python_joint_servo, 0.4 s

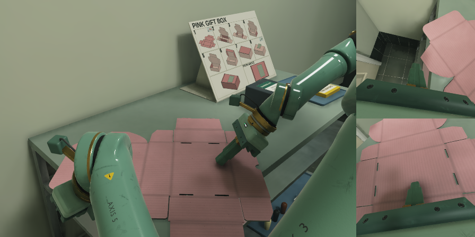R joints 63 31 -100 105 36 -51 66, 440 -10 838, 44 48 -76, 74 -67 0, 0. L joints 10 40 -13 108 50 -80 46, 494 347 867, 57 -1 -82, -1 -100 0, 0. Torso joints 369. Base. Camera 42 533 1290, 64 -62 -45, -70 -72 1
right.servo_j([1.097, 0.536, -1.740, 1.841, 0.624, -0.893, 1.145])
right.gripper.move(0.000)
left.servo_j([0.173, 0.703, -0.231, 1.891, 0.881, -1.389, 0.800])
left.gripper.move(0.000)
torso.move(0.369)
base.move(0.000, 0.000, 0.000)

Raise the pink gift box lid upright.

right.servo_j([1.094, 0.526, -1.743, 1.824, 0.627, -0.884, 1.140])
left.servo_j([0.299, 0.730, -0.302, 1.644, 1.029, -1.046, 0.316])
